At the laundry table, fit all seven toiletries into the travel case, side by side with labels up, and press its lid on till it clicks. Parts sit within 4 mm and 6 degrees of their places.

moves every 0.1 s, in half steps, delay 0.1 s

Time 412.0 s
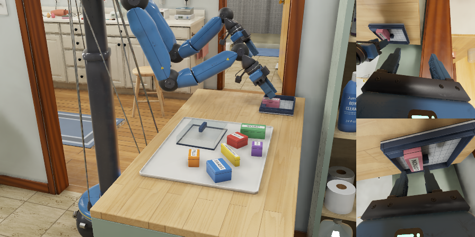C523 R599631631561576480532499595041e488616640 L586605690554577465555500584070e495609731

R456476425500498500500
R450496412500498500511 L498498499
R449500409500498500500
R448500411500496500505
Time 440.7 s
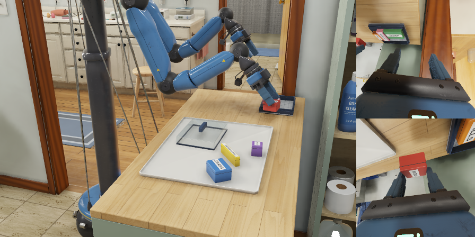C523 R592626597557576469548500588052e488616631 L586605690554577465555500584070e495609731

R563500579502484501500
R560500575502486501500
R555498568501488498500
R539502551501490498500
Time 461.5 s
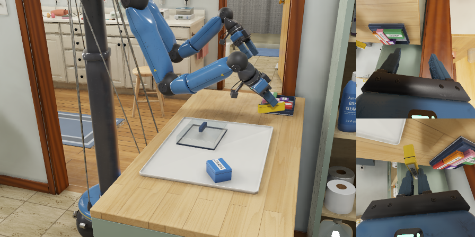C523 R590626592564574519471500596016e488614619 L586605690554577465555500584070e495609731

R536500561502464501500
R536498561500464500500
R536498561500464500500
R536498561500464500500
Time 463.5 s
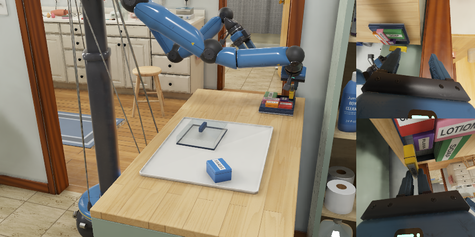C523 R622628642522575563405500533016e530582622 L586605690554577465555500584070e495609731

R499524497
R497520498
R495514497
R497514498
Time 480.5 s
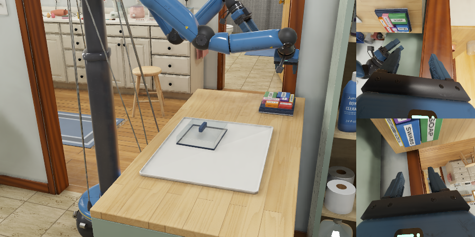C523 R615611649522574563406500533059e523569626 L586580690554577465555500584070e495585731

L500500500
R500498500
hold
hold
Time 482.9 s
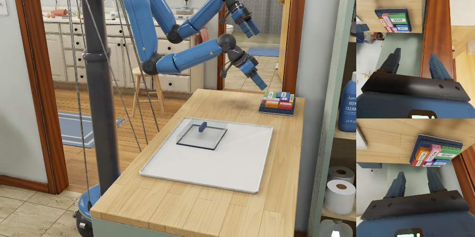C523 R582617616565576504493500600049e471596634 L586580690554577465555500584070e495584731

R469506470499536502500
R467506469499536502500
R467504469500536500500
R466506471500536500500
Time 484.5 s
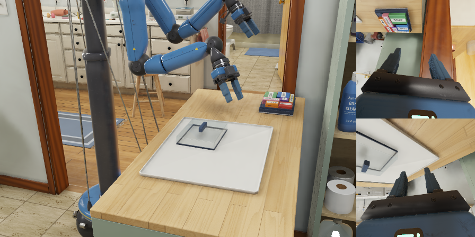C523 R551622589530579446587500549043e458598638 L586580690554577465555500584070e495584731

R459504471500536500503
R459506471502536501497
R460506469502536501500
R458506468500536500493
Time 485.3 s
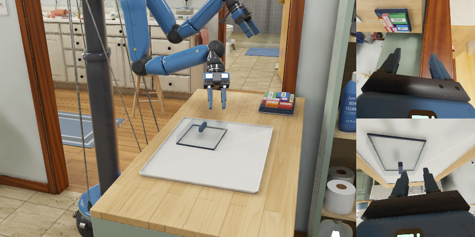C523 R532625576497580440600500495038e460597637 L586580690554577465555500584070e495584731

R453506465500536500500
R454506464502534501500
R463506469500526500500
R475504476500518500503
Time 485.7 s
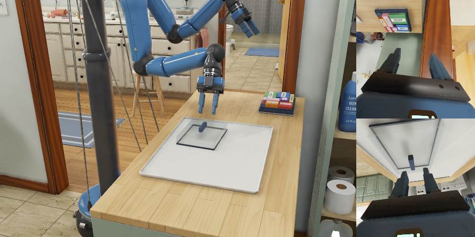C523 R522627568482580443595500469038e463597636 L586580690554577465555500584070e495584731

R488502486500510500500
R496500495500504500500
hold
R500498500499500502495
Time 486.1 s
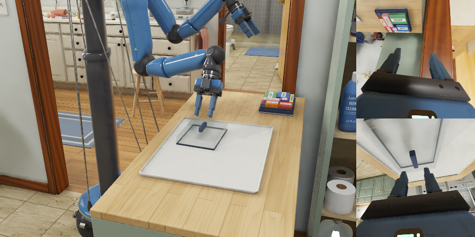C523 R520627565478580444593500463041e463597635 L586580690554577465555500584070e495584731

hold
R500500500500500500500
hold
hold
R498512496
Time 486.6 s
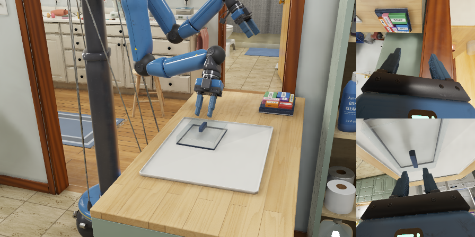C523 R520627565477580444593500463036e464597635 L586580690554577465555500584070e495584731

R495526492
R493534491
R494534490
R496528491
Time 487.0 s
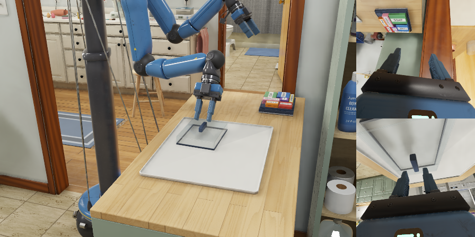C523 R519631564477580444593500463036e463597635 L586580690554577465555500584070e495584731

R497522494
R498512496
R498504499
hold
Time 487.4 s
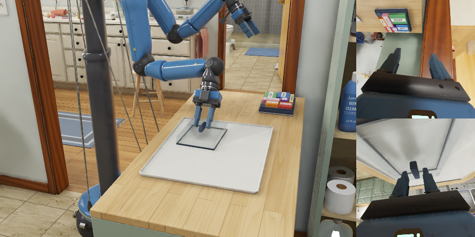C523 R518637562477580444593500463036e462597635 L586580690554577465555500584070e495584731

R500500500500500500464
hold
R500498500
hold
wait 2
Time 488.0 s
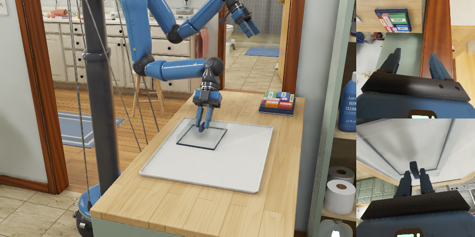C523 R518637562477580444593500463016e462597635 L586580690554577465555500584070e495584731

R500498500
R500486500500494500500
R503470499500486500500
R508458502500476500500
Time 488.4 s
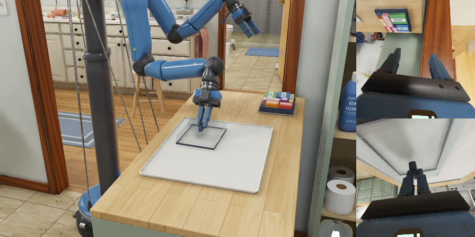C523 R518636562478580444594500465013e462597635 L586580690554577465555500584070e495584731

R514448508500468500500
R525452517500466500500
R534464525500464500500
R541478529500464500500
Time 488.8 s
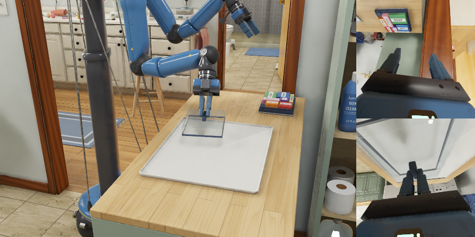C523 R522626564491580441599500486013e459597637 L586580690554577465555500584070e495584731

R544488531500464500500
R544496531500464500500
R543498530501464498500
R542500532501464498500
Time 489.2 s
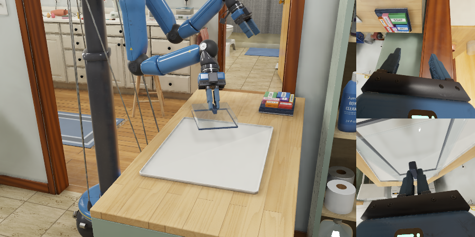C523 R531623571508580440599501514013e457598638 L586580690554577465555500584070e495584731

R540498531500464500500
R538498530500464500500
R537498531500464500500
R537500531500464500500
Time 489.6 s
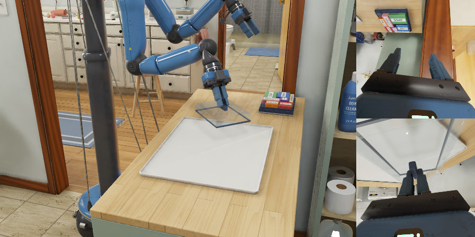C523 R540623578524580445591500541013e455598639 L586580690554577465555500584070e495584731

R537500531501464498500
R536500530501464498500
R536498530500464500500
R536498530500464500500
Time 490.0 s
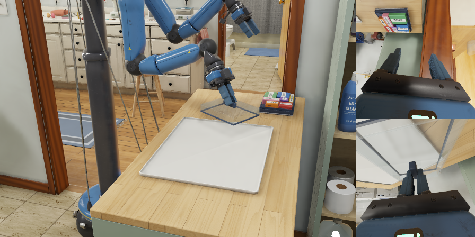C523 R549623584539580454576500565013e454597639 L586580690554577465555500584070e495584731

R536498530500464500500
R534498529500464500500
R534498529500464500500
R533498531501464498500
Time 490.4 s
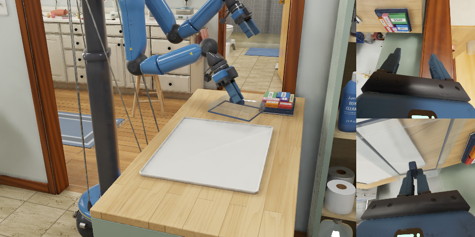C523 R557623591550580467555501583013e456598639 L586580690554577465555500584070e495584731

R533500531501464498500
R531500530500464500500
R533498531500464500500
R532498533500464500500
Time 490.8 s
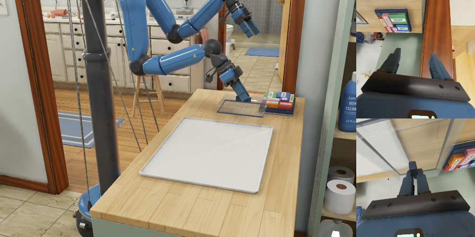C523 R563623597557580480533500594013e459597637 L586580690554577465555500584070e495584731

R530498532500464500500
R530498532500464500500
R530498532500464500500
R532498533500464500500
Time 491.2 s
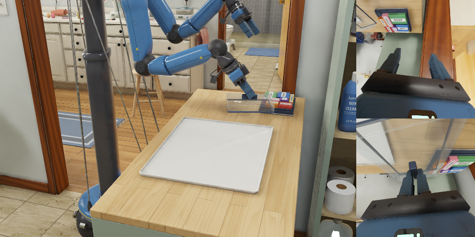C523 R571623605560580498502501600013e465597635 L586580690554577465555500584070e495584731

R532498533500464500500
R530498532502464501500
R530498532503464499500
R530498532501464498500
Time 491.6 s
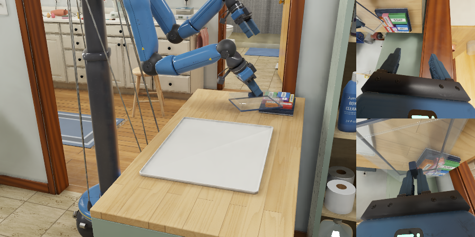C523 R579623612558580515475500597013e473596632 L586580690554577465555500584070e495584731

R532498533500464500500
R531498534500464500500
R532498533500464500500
R532498533500464500500
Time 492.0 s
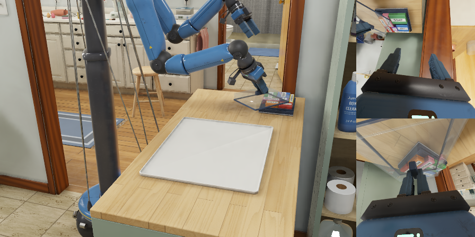C523 R586623620551580531448500586013e482593629 L586580690554577465555500584070e495584731

R531498534500464500500
R533498535500464500500
R535498535500464500500
R536498537500464500500
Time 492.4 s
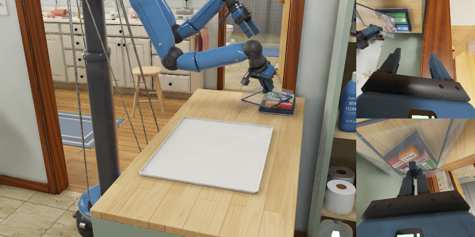C523 R593623627541580544426500568013e494588626 L586580690554577465555500584070e495584731

R536498537500466500500
R538498538498466499500
R537500536498468499500
R529502529500476500500
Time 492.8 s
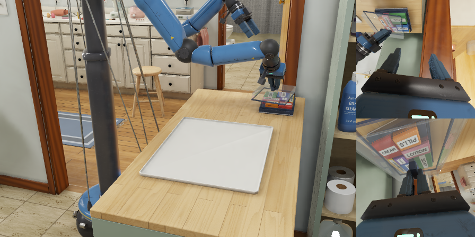C523 R602623636527580553411500545013e508580625 L586580690554577465555500584070e495584731

R519504518500484500500
R509502508
hold
hold
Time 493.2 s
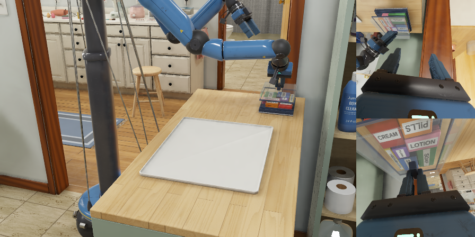C523 R607624640519580557405500533013e517573625 L586580690554577465555500584070e495584731

hold
hold
R499510502501498498500
R499522502
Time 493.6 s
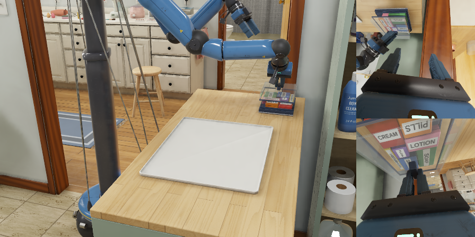C523 R606624640520580556406500533013e517573625 L586580690554577465555500584070e495584731

R500524500501500498500
R500522500
R500520500
R499516502
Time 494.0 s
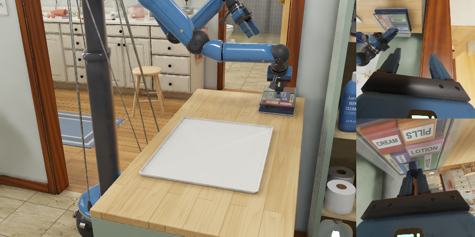C523 R607630641520579557405501532013e517573625 L586580690554577465555500584070e495584731

R499514502
R498510499
R498504499
hold
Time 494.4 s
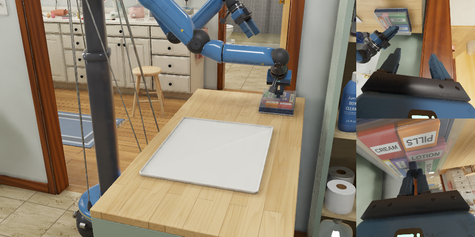C523 R607633641520579557405501532013e518572625 L586580690554577465555500584070e495584731

hold
R500510500
R500516500
R497522501
R497526501
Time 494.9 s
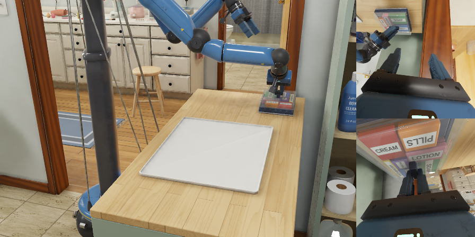C523 R607633641520580557405501532013e519571624 L586579690554577465555500584070e495584731

R497526501
hold
R497518501
R497510501
R497504501
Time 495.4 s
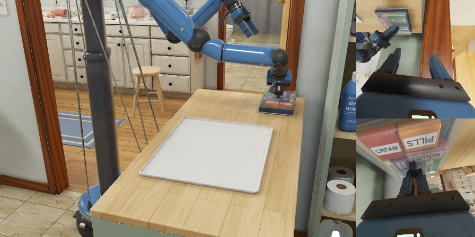C523 R607633641521579557405502532013e519572624 L585579690554576465555500584070e495584731

R497496501
R497492501
R498488499
hold
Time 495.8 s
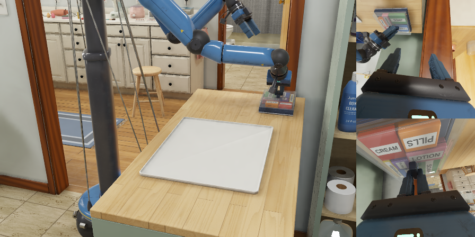C523 R607633641520579557405501532013e517573625 L587580690554577465555500584070e495584731

R500488500
hold
hold
hold
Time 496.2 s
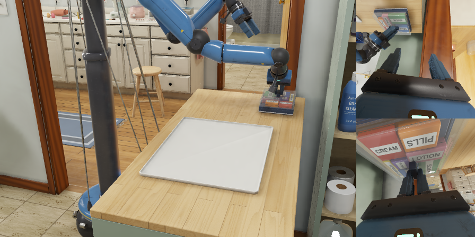C523 R607632641520580557405501532013e517573625 L586580690554577465555500584070e495584731

R498498499
R497504498500500500527
R496502500
hold
hold
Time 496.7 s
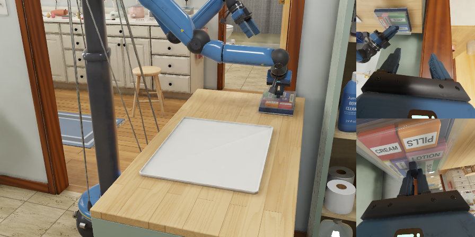C523 R606633641520579557405501532013e518572625 L586580690554577465555500584070e495584731

hold
hold
hold
hold
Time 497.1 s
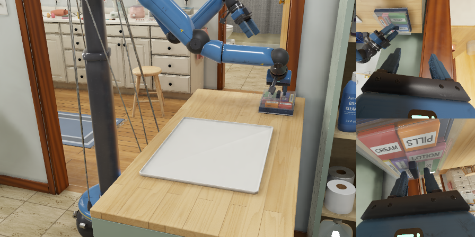C523 R606633641520580557405501532040e518573625 L586580690554577465555500584070e495584731

R500498500
R500484500
R498466499
R496450491
R492440482
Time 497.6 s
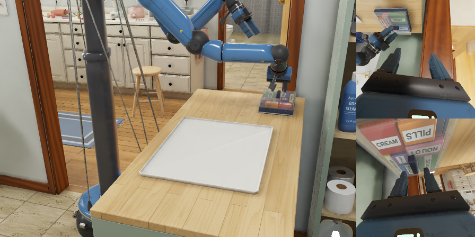C523 R606628640520580557405501532040e517573625 L586580690554577465555500584070e495584731

R487440467
R484446453
R482450448
R484454449
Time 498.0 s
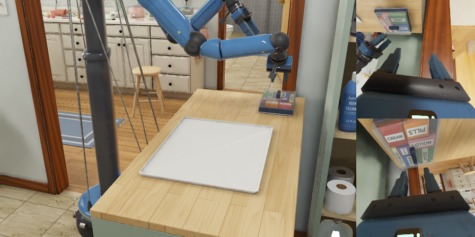C523 R603615632520580557405501532040e515574622 L586580690554577465555500584070e495584731

R488464461
R492476474
R495488488
R498494496
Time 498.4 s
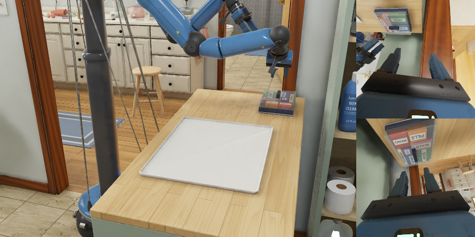C523 R601608624520580557405501532040e514574618 L586580690554577465555500584070e495584731

R500498500
hold
hold
hold
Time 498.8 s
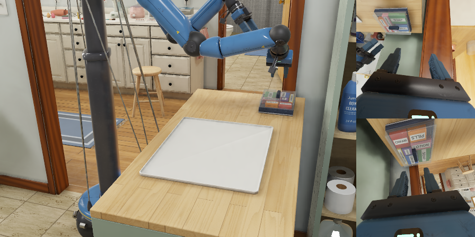C523 R601608624520580557405501532040e515573617 L586580690554577465555500584070e495584731

hold
hold
hold
hold
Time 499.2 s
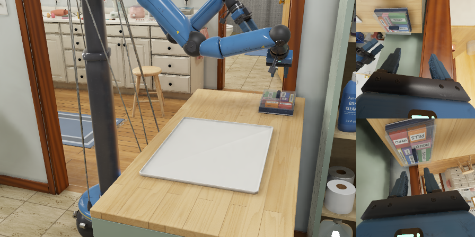C523 R601608624520580557405501532040e515573617 L586580690554577465555500584070e495584731

done
